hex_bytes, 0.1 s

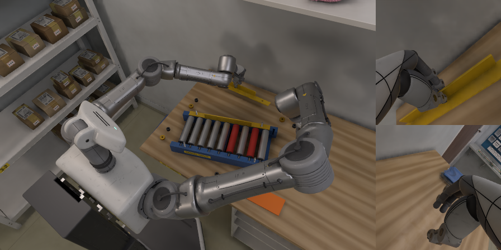R 366 918 568, 0 100 0, 95 0 -30, 43, tips 14 21 134, 25 81 135, 7 80 135, -11 44 71. L 135 1014 979, -10 100 1, -62 -5 -79, 0, tips 17 -41 134, 25 -54 135, 8 -55 135, -11 -47 60. Base. Camera 1103, -10 80 59, 99 12 0

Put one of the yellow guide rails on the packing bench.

8008008008008008009658008008008008008008008008008008008008047E686E800800800FFF8008008008008008008027ED80C800800800800800800
